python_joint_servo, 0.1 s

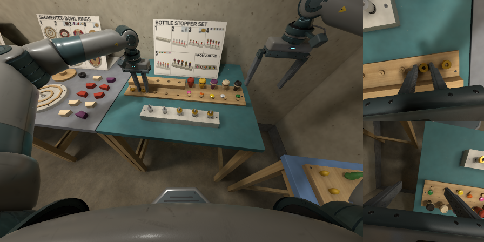R joints 111 57 -97 105 -77 97 -125, 567 -356 149, 0 1 -100, 13 99 1, 128. L joints 93 34 -93 85 -88 89 -137, 685 214 23, 0 0 -100, 13 99 0, 35. Torso joints 581. Base. Camera 129 -1 471, 59 0 -80, 0 -100 0
right.servo_j([1.933, 0.999, -1.688, 1.831, -1.337, 1.692, -2.181])
right.gripper.move(0.128)
left.servo_j([1.623, 0.598, -1.620, 1.486, -1.532, 1.552, -2.391])
left.gripper.move(0.035)
torso.move(0.581)
base.move(0.000, 0.000, 0.000)

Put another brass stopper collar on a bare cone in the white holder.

left.servo_j([1.623, 0.599, -1.620, 1.485, -1.531, 1.553, -2.392])
left.gripper.move(0.000)
